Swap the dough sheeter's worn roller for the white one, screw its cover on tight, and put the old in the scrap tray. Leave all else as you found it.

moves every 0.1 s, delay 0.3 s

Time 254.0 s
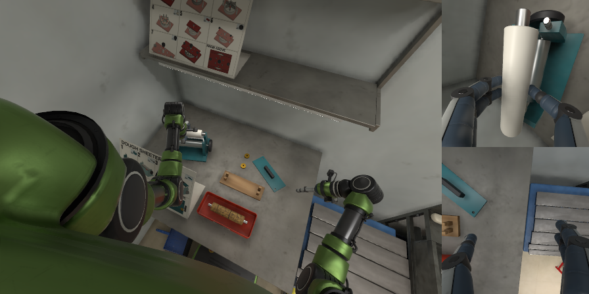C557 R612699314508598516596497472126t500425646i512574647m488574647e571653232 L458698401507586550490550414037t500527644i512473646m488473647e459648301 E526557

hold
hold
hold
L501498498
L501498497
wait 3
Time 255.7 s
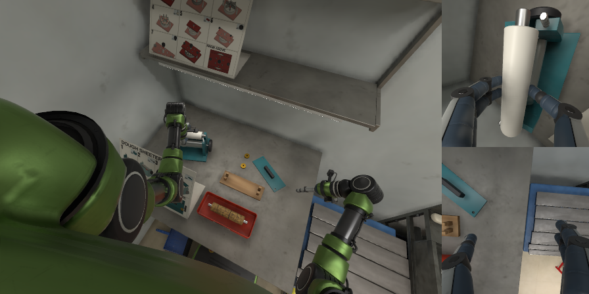C557 R612699314508598516596497472126t500425646i512574647m488574647e571653232 L458701401506589545489546412037t500527644i512473646m488473647e459647304 E526557

hold
hold
Lt500466485m500531487
hold
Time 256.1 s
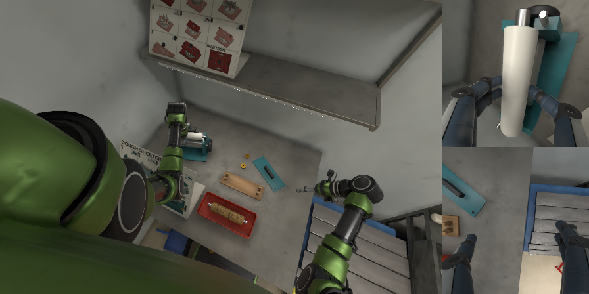C558 R612699314508598516596497472126t500425646i512574647m488574647e571653232 L458703401506590543489544411037t500527644i512473646m488473647e459646305 E526557

hold
L500501499499500500500
L500504499498500500500
L500507499496500500500
L500508499496500501500
L500509499496500501500
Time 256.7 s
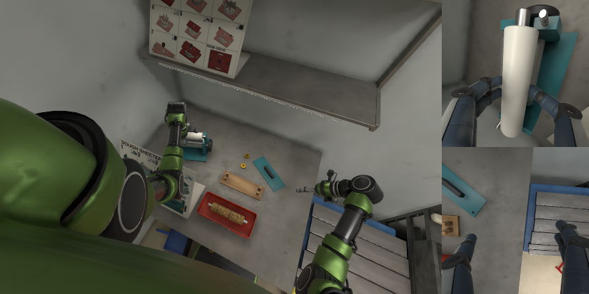C557 R612699314508598516596497472126t500425646i512574647m488574647e571653232 L458704401506591542489543410037t500527644i512473646m488473646e459646306 E526557

L501509499496500501500
L500508499
L500507499498500500500
L500507499498500500500
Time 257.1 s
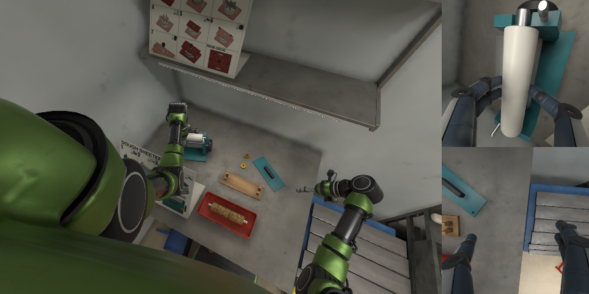C558 R612699314508598516596497472126t500425646i512574647m488574647e571653232 L458707401505593538489538408037t500527644i512473646m488473646e460644309 E526557

L500506499
L500505499
L500503499
L500502499
